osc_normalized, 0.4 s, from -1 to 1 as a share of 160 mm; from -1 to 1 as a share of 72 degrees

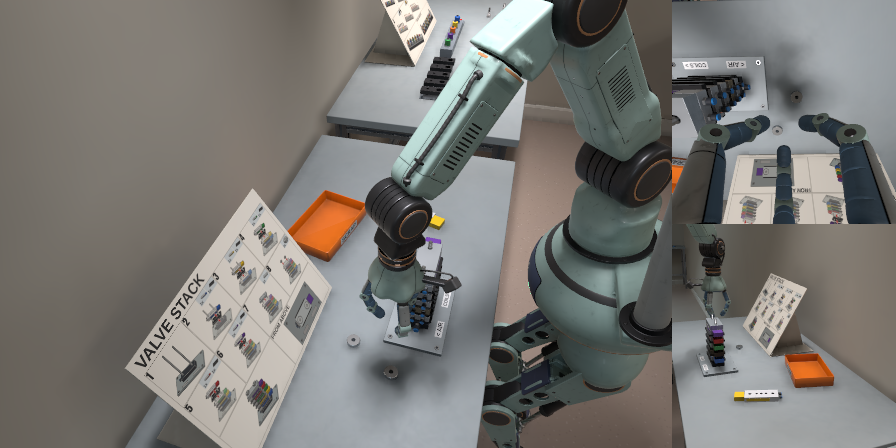R 315 302 157, -1 0 -100, 53 85 0, 38, tips 0 -27 147, 24 14 146, -24 13 146. Base. Camera 208 827 887, 27 -68 -68, -95 -31 -6

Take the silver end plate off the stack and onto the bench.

[-0.018, -0.480, 0.322, -0.004, -0.002, -0.455, 0.46, 0.000, 0.000, 0.000, 0.000, 0.000, 0.000, 0.000, 0.000, 0.000, 0.000, 0.000, 0.000]
